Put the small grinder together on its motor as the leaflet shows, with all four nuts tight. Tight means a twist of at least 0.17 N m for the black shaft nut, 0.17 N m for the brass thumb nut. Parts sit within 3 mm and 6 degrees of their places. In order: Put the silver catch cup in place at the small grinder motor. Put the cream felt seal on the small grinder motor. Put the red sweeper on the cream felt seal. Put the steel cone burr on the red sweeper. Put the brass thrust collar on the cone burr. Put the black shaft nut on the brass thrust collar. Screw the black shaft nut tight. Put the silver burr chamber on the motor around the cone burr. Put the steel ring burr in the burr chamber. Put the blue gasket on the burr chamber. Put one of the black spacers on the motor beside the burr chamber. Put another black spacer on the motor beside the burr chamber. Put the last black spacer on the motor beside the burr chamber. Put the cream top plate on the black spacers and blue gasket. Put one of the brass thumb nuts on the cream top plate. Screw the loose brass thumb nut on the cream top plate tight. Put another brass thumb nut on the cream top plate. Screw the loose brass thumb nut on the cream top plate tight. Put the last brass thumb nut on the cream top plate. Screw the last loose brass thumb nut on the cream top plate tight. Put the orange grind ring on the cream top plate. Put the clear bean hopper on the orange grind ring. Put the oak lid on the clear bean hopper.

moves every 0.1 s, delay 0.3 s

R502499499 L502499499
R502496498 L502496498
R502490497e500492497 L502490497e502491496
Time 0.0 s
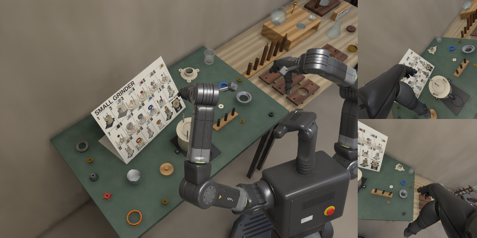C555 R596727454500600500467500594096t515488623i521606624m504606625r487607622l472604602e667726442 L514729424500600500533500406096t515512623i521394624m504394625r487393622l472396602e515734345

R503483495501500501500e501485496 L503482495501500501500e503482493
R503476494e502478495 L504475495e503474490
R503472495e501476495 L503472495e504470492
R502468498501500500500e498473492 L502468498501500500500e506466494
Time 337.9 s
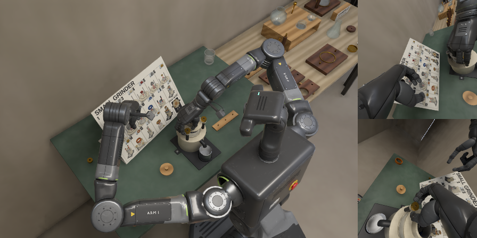C555 R508772427500600500409500459028t515525624i523568625m506568625r490540566l479540559e591724487 L457746419500600500491500400026t516473624i524433626m506432625r490460566l478461560e446731326

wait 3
Rt500505500i500495500m500496500
Rm500495500
Rt500505500i500495500m500495500
Rt500505500i500500499m500499500
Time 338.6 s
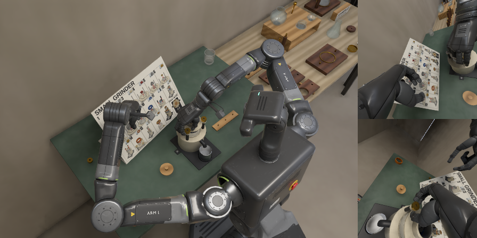C555 R508773427500600500409500459028t515525624i523568625m506568625r490540566l479540559e591725487 L457746419500600500491500400026t516473624i524433626m506432625r490460566l478461560e446731326

Rt501508497i500494498m500496498r500500499
R503500500t502523491i498487496m499489495r500500497l500500498
Rt504534483i497479493m499482491
R502499500500501500500t504535482i497479492m499481491r500500497l500500497
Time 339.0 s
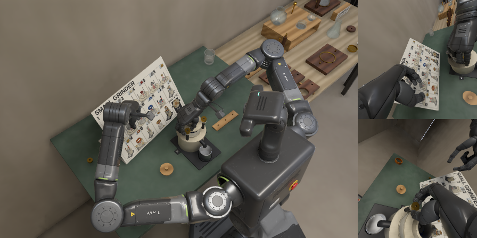C555 R508773427500600500409500459020t515531625i524566625m506565626r490540566l479540559e591725487 L457746419500600500491500400026t516473624i524433626m506432625r490460566l478461560e446731326

R501499500500510500500i497478492m500481491r500500497
R501498499500520500500t505534482r500500497l501501498
R501498499500527500500t505533484i496480493m500483492r500500497l501501498
R502499499500526500500t505531486i495482493m499484493r500500497l500501498
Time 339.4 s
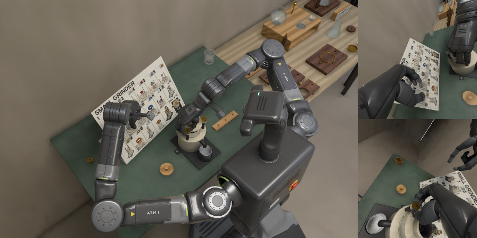C555 R508773427500600500408500460014t515534623i525564625m505562624r490540563l479540557e591725487 L457746419500600500491500400026t516473624i524433626m506432625r490460566l478461560e446731326

R502499499500518500500t505527488i496485494m499487494l500500498
Rt504523490i496487495m500489495r500501497l500500498
Rt504521492i497488496m500489496l500501498
Rt504519493m500490496
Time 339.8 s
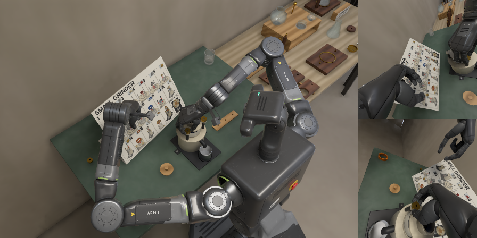C555 R508773427500600500400500491014t514534623i525563625m506563625r490540559l479541554e590720485 L457746419500600500491500400026t516473624i524433626m506432625r490460566l478461560e446731326

Rt503520493r499501499l500501499
R502499500500505500500i498486495m500489495
R502499500500515500500t503522491r499501499l500500499
R502499500500523500500t503524490i497485495m500488495r500501499e487485490
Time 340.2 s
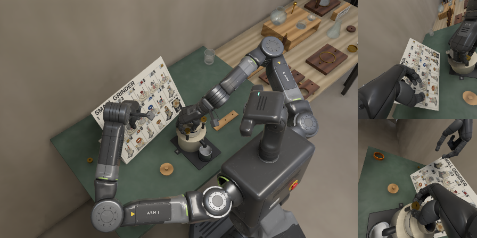C555 R508773427500600500400500495015t515533623i524564625m506563625r491541557l478542552e589719485 L457746419500600500491500400026t516473624i524433626m506432625r490460566l478461560e446731326

R501499499500527500500t504525490
R501499499501522500500t504526489i496484494m499487494
R501499500501512500500r500501500
hold
